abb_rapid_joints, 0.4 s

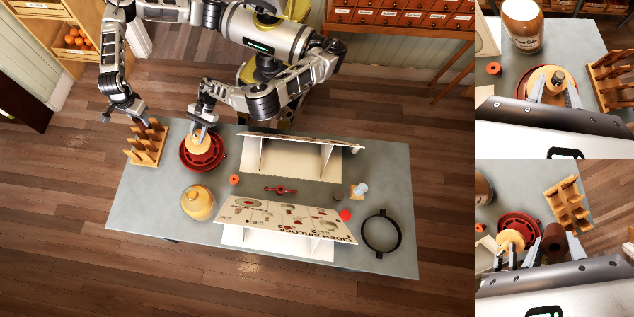R joints 120 47 -121 89 -69 83 -152, 486 -281 1093, 0 0 -100, 12 -99 0, 44. L joints 103 -14 -117 100 54 -82 126, 418 -106 993, 73 1 -68, 1 -100 0, 34. Torso joints 478. Base. Camera 716 323 1922, -30 -24 -92, -50 86 -7
T_ROB_R: MoveAbsJ [120.4,47.3,-121.4,89.1,-69.5,82.8,-151.8], vmax, fine, tool0;
T_ROB_R: g_MoveTo 44.4;
T_ROB_L: MoveAbsJ [102.5,-14.3,-117.2,100.4,53.9,-81.7,125.9], vmax, fine, tool0;
T_ROB_L: g_MoveTo 34.0;
Set_torso [478.0];
Set_base [0.0,0.0,0.0];

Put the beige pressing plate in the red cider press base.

T_ROB_R: g_MoveTo 34.4;
T_ROB_L: MoveAbsJ [100.2,-14.2,-117.6,99.7,51.9,-82.4,125.9], vmax, fine, tool0;
T_ROB_L: g_MoveTo 0.0;
